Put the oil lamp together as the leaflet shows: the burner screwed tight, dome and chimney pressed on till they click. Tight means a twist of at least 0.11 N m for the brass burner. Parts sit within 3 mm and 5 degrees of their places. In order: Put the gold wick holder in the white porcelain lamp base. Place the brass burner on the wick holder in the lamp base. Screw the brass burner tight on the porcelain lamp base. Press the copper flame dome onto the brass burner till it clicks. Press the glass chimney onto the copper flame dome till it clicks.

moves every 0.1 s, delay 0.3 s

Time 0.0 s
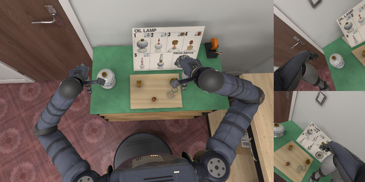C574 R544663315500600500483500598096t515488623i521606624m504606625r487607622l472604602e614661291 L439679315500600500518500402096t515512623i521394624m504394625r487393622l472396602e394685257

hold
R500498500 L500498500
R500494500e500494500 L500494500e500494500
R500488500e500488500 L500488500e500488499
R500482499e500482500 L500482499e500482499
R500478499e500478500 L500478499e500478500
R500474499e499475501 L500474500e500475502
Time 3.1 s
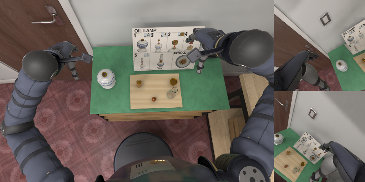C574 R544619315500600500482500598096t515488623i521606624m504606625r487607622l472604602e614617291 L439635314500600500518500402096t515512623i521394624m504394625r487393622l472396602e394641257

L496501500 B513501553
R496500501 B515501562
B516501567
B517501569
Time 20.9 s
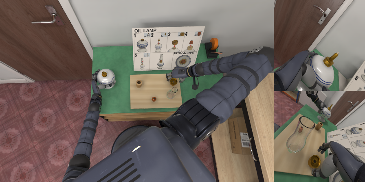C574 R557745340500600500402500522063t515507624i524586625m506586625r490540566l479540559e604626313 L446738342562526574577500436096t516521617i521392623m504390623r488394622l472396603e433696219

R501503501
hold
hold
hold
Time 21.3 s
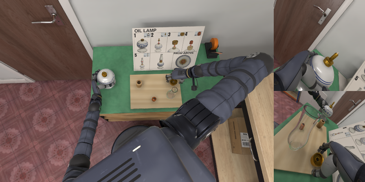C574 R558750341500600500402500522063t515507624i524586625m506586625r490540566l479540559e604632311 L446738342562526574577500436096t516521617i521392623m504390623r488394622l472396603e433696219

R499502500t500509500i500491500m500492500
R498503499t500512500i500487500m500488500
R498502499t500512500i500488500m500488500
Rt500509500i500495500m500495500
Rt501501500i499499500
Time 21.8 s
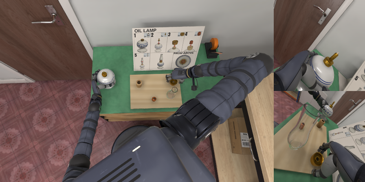C574 R558751340500600500402500522055t515511624i524581625m506582625r490540566l479540559e604633311 L446738342562526574577500436096t516521617i521392623m504390623r488394622l472396603e433696219

Rt501511498i499495499m500495498r500500498l500500499
Rt502519496i499490498m500491497r500500497l500500497
Rt502522495i499489498m499490497
Rt502523495i499487498m499488497r500500497
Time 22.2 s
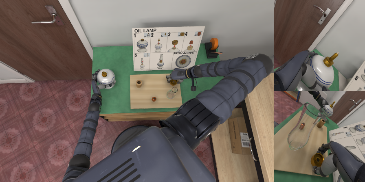C574 R558751340500600500402500522044t515517625i524575625m506576625r490540566l479540559e604633311 L446738342562526574577500436096t516521617i521392623m504390623r488394622l472396603e433696219

Rt501523495r500500497l501501498
Rm500488497l501501498
R500499500r500500497l501501498
R500492500l500500498
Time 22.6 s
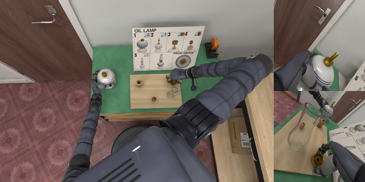C574 R558751340500600500402500522041t515518624i524574625m506575625r490540562l479540556e604633311 L446738342562526574577500436096t516521617i521392623m504390623r488394622l472396603e433696219

R500485500r500501497l500500498
R499479501
R499478501r500501498l500501498
R500486501
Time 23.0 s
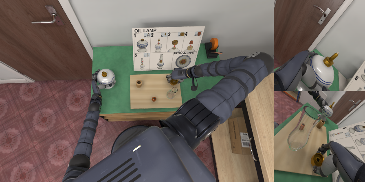C574 R558749340500600500402500522041t515518624i524574625m506574625r490540559l479541553e604631311 L446738342562526574577500436096t516521617i521392623m504390623r488394622l472396603e433696219

R500496499
Rr500501499
hold
R499497500
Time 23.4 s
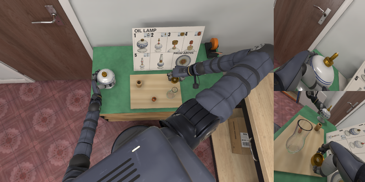C574 R558742340500600500402500522041t515518624i524574625m506574625r490541557l478541551e603622314 L446738342562526574577500436096t516521617i521392623m504390623r488394622l472396603e433696219

R493485499
R486472496500501500500
R475467493500503500500
R465468490500504500500
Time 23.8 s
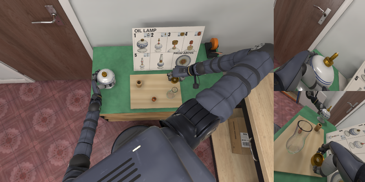C574 R556739340500600500402500522041t515518624i524574625m506574625r490542556l478541551e602619315 L446738342562526574577500436096t516521617i521392623m504390623r488394622l472396603e433696219

R461468488500504500500
R459468488500503500500
R459469488500503500500
R459471488500503501500
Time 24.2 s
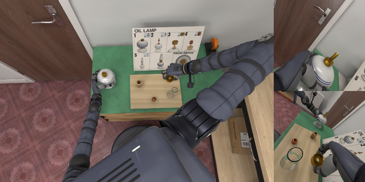C574 R545727337500600500404500527041t515518624i524574625m506574625r490542556l478541551e601610315 L446738342562526574577500436096t516521617i521392623m504390623r488394622l472396603e433696219

R457473490
R455475492
R461480495500492500500
R468484497500482500500
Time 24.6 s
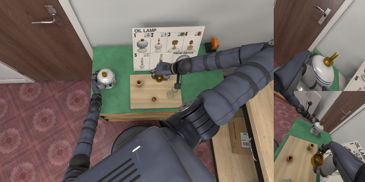C574 R524712331500600500405500531041t515518624i524574625m506574625r490542556l478541551e604611311 L446738342562526574577500436096t516521617i521392623m504390623r488394622l472396603e433696219

R472487498500478500500
R468488499500473500500
R462489500500467500500
R456491501499464501500e464561520
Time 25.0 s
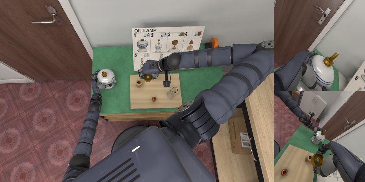C574 R508704330500600500400500510041t515518624i524574625m506574625r490542556l478541551e602621315 L446738342562526574577500436096t516521617i521392623m504390623r488394622l472396603e433696219

R454494502499464501500e448557524
R453496505500464500500e437548524
R454497508501463500500
R454498511501463500500
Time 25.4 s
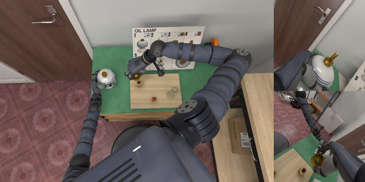C574 R490700330500600499409499458041t515518624i524574625m506575625r490542556l478541551e587646323 L446738342562526574577500436096t516521617i521392623m504390623r488394622l472396603e433696219

R454502512501464500500
R454504512500464500500
R455505513500464500500
R460505512501465500500
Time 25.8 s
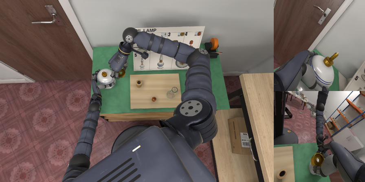C574 R469700335499600500446499416041t515518624i524574625m506575625r490542556l478541551e554658333 L446738342562526574577500436096t516521617i521392623m504390623r488394622l472396603e433695219

R467506510501467500500
R475512508501472500500
R481520506501479500500
R489519503501487500500
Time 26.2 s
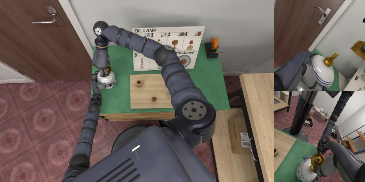C574 R451702340500600499496499400041t515518624i524574625m506575625r490542556l478541551e519654333 L446738342562526574577500436096t516521617i521392623m504390623r488394622l472396603e433695219

R497511502
R501506501
hold
R500502500501500500500
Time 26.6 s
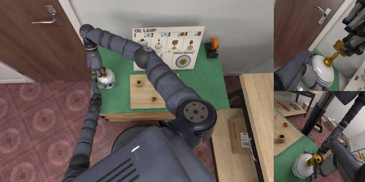C574 R446709341500600499518499402041t515518624i524574625m506575625r490542556l478541551e505651329 L446738342562526574577500436096t516521617i521392623m504390623r488394622l472396603e433695219

R500501500
Rt500523494i498488497m501489497r499501499
hold
hold
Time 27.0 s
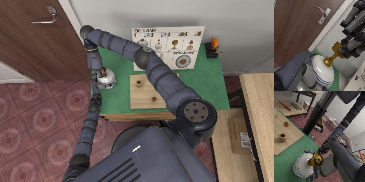C574 R446710341500600500518500402041t515518624i524574625m506575625r490542556l478541551e505652329 L446738342562526574577500436096t516521617i521392623m504390623r488394622l472396603e433695219

R501502501499500499500
R501506502
R501510502499500499500t503524495
R502514501
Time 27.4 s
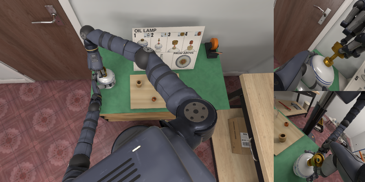C574 R446710342501600500518500402041t513518624i524573625m507575625r490543556l478542551e505652329 L446738342562526574577500436096t516521617i521392623m504390623r488394622l472396603e433695219

R501514501
R500512501
R499510500
R499509500
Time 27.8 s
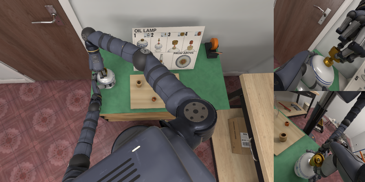C574 R447715342502600499518498402041t513518624i524573625m507575625r490543556l478542551e503653327 L446738342562526574577500436096t516521617i521392623m504390623r488394622l472396603e433695219

R499507500t504524495
R500504500
hold
hold
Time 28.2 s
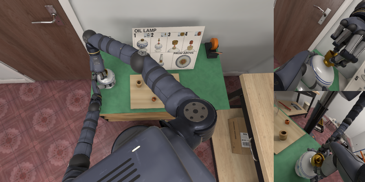C574 R447720342502600499518498402041t514518624i524574625m507575625r490543556l478542551e500654325 L446738342562526574577500436096t516521617i521392623m504390623r488394622l472396603e433695219

R501495500
R501489500
R500484500
R499481499
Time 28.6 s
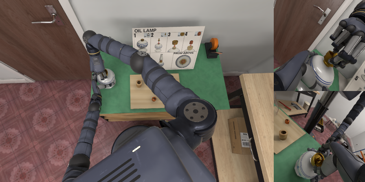C574 R447719342501600499518499402041t514518624i524574625m507575625r490543556l478542551e501654325 L446738343562526574577500436096t516521617i522392623m504390623r488394622l472396603e433695219

R499483498
R500491498 Lt500496502
R500496500 Lt500496502m500501500
R500498500 Lt500495502
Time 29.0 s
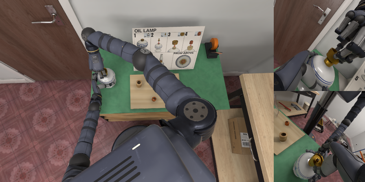C574 R447713342501600499518499402041t515518624i524574625m507575626r490543556l478542551e503653327 L446738343562526574577500436096t515520617i522393623m504390623r488394622l472396603e433695219

Li499504501
R500499500 Li499505501
Lt499498501
hold
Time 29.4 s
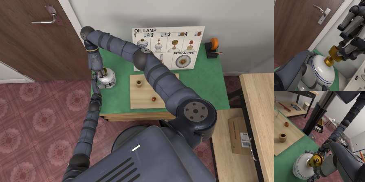C574 R446712342501600499518499402041t515518624i524574625m507575626r490543556l478542551e503653328 L446738342562526574577500436096t516517619i522392623m504391623r488394622l472396603e432695219

R501500500
R502502503499500500500
R504504507498500501500
R503508506
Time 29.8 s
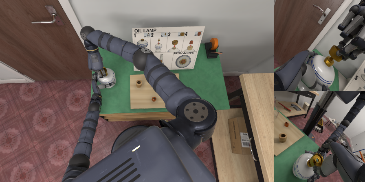C574 R446712342501600499518499402041t515518624i524574625m507575626r490543556l478542551e503652328 L446738342562526574577500436096t516518619i522393623m504391623r488394622l472396603e432695219

R501512502
R500512500
R499509500
R500506501
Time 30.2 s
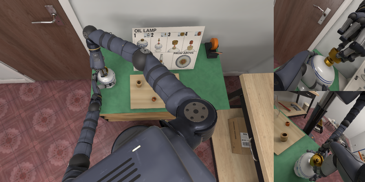C574 R448715344500600497518497402041t515518624i524574625m507575626r490543556l478542551e503652327 L446738342562526574577500436096t516518619i522393623m504391623r488394622l472396603e432695219

hold
hold
hold
R500497500
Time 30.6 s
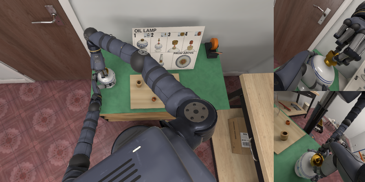C574 R448718344500600497518497402041t515518624i524573625m507575625r490543556l478542551e500653326 L446738342562526574577500436096t515518619i521393623m504391623r488394622l472396603e432695219

R500492500
R501487501e508495508
R500485500
R499488500 Lt499497501i500506502
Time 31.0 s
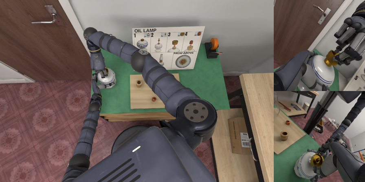C574 R448716344501600497518497402041t515518624i524573625m507575625r490543556l478542551e502653326 L446738342562526574577500436096t515518619i521393623m504391623r488394622l472396603e432695219

R499491500
R499495500
R499498500
hold
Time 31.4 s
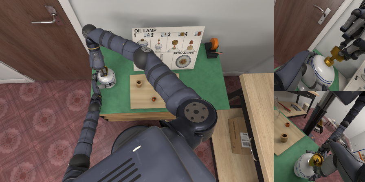C574 R448711344500600497518497402041t515518624i524573625m507575625r490543556l478542551e504651329 L446738342562526574577500436096t516518619i522393623m504391623r488394622l472396603e432696219

hold
hold
R500502499
R499505498
R500510498
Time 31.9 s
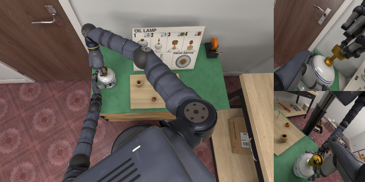C574 R447710344501600497518497402041t515518624i524573625m507575625r490543556l478542551e504651329 L446738342562526574577500436096t516518619i522393623m504391623r488394622l472396603e433696219

R500513498
R500512499
R500509500
R501508500
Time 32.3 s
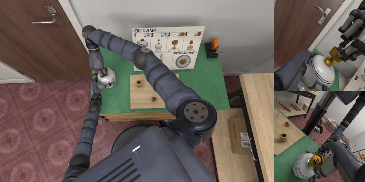C574 R447714343501600497518497402041t515518624i524573625m507575625r490543556l478542551e503652328 L446738342562526574577500436096t515518619i522393623m504391623r488394622l472396603e433696219

R501507499
R500505499
hold
R500502499
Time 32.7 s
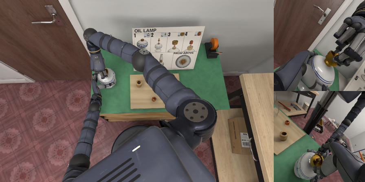C574 R448718343501600497518497402041t515518624i524573625m507575625r490543556l478542551e502653327 L446738342562526574577500436096t515518619i522393623m504391623r488394622l472396603e433696219

hold
hold
R500502500500513499500
R500502500500528499500
R501503500500539500500
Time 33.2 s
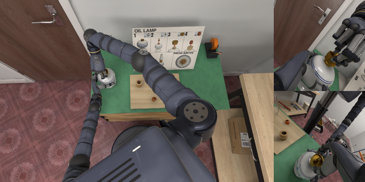C574 R447718343500600497518497402041t515517624i524573625m507574625r490543556l478542551e501653326 L446738342562526574577500436096t515519618i522393623m504391623r488394622l472396603e433696219

R501503500500547501500e558521510
R502503500500551501500 Lt499498501i499506502
R502503501500552500500
R502503501499552500500
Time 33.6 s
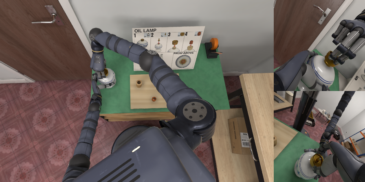C574 R447718343500600498473498404041t515518624i524573625m507574625r490543556l478542551e520660330 L446738342562526574577500436096t515518619i522393623m504391623r488394622l472396603e433696219

R502503501500551501500
R502503500500547501500
R502503500500544500500e527512489
R502504501500544500500
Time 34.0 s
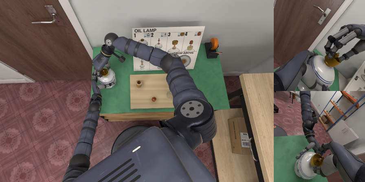C574 R447718343498600498413498451041t515518624i524573625m507575625r490543556l478542551e542667329 L446738342562526574577500436096t515519619i522393623m504391623r488394622l472396603e433696219

R501504501500544500500
R502504500500546500500
R502504500500549499500
R501504500500551499500m499487496
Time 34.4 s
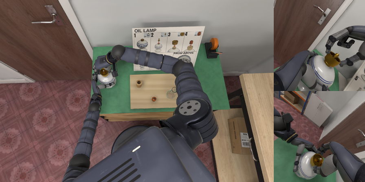C574 R447718343497600500401497516041t515518624i524574625m507575625r490543556l478542551e550673323 L446738342562526574577500436096t515519619i522393623m504391623r488394622l472396603e433696219

R501504501501551499500
R501504501501552499500
R501504500500552499500
R501504500500552499500 Lt500496501i499508502m500501500
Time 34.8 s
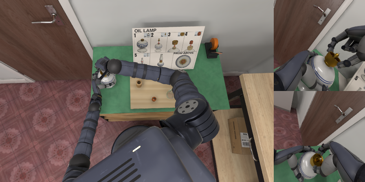C574 R447719343497600501430497572041t515518624i524574625m507575625r490543556l478542551e545682315 L446738342562526574577500436096t515519619i522393623m504391623r488394622l472396603e433696219

R502504500500552499500 Lt500495501
R502504500500548499500e452496482
R501504499500540498500e460492488 Lt499495502m500501501
R501503499500529498500 Lt499495502i499509502
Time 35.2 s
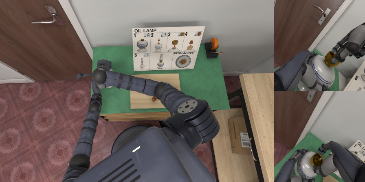C574 R447719343499600503511498599041t516518624i524574625m506574625r490543556l478542551e520689301 L446738342562526574577500436096t516518619i521394623m504392623r488394622l472396603e433696219

R502503499500515499500 Lt499494502m500502500
hold
hold
Rt499523494i498488498m501489497 Lt498495502i499510503
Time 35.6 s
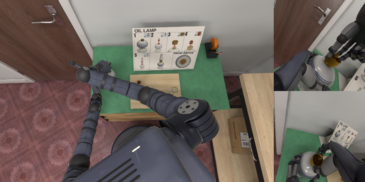C574 R447719343501600503559497581041t516518624i524574625m506574625r490543556l478542551e507687297 L446738342562526574577500436096t516517619i522394623m504392623r488394622l472396603e433696219

R501504499t499514497i499493499m500493498
R501504499499502499500t500502500i500499500m500499500
R501504500t500499500i500501500m499501500
R501504500500498500500t500497500i500502500m500502500
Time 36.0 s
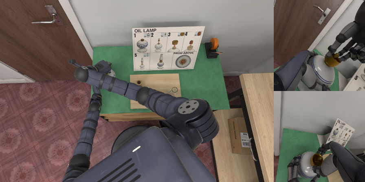C574 R447719343501600503560497580041t517518624i524574625m506574625r490543556l478542551e507687297 L446738342562526574577500436096t516518619i522394623m504392623r488394622l472396603e432696219

R501503500500492500500t500497500i500503500m500504500
R501501500500482500500t500494500i500506500m500506500r500499501l500499501 Li499508502m500500501
R500501500500470500500t499491500i499510500m500509500r500499502l500499504
R500500501500459500500t499493500i499508500r500498506l500499503e542505516
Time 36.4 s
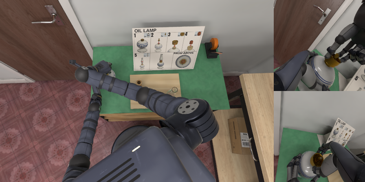C574 R448720343502600503557497582047t517515624i525577625m506577625r490543556l478542551e508687297 L446738342562526574577500436096t516519619i522395624m504393623r488394622l472396603e433696219

R501500501499452500500t499496500r500499504l501499506
R501500500499450500500t499499500l501499504
R500500500500450501500t499500500r501498503l501499504e549490525
R500500500500449501500r501498503
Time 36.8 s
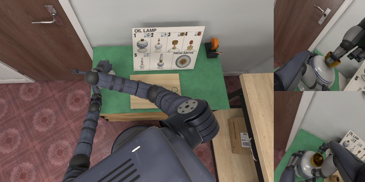C574 R448720343501600503502497600064t516507624i524586625m506585625r490541561l478540555e525689303 L446738342562526574577500436096t515519619i522394623m504392624r488394622l472396603e433696219

R500500500499449501500r500499503
R500499501499450501500l500500501
R500498502499451501500r500501501
R500498502499453501500r500501501
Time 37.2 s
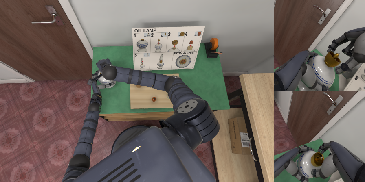C574 R448720342499600502431498572064t515507624i524586625m506586625r491539564l479539559e545683314 L446738342562526574577500436096t515519619i522394623m504392624r488394622l472396603e433696219

R500499502499456501500r500501501
R499499501499457501500e492473522
R499499502499457501500r500500501e484471523
R500499503499457500500
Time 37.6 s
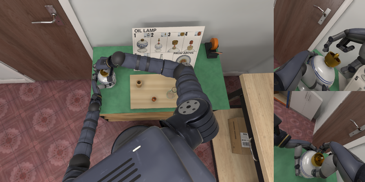C574 R448720342498600501400498509064t515507624i524586625m506586625r490540565l478539560e550671325 L446738342562526574577500436096t515519619i522394623m504392624r488394622l472396603e433696219

R499499503499455500500
R498499501499452500500
R498499501499450500500
R498499500499449500500
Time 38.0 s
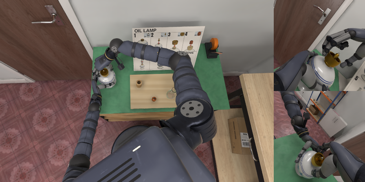C574 R448720343498600499417498445064t515507624i524586625m506586625r490540566l478539560e540663332 L446738342562526574577500436096t515519619i522394623m504392624r488394622l472396603e433696219

R499500500500449500500
R499499500500454499500
R499498500500462499500
R500498500500475499500
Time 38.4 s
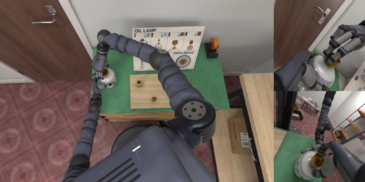C574 R447720343499600497478497402064t515507624i524586625m506586625r490540566l478539560e515658330 L446738342562526574577500436096t515519619i522394623m504392624r488394622l472396603e433696219

R501499501501489499500
hold
hold
hold
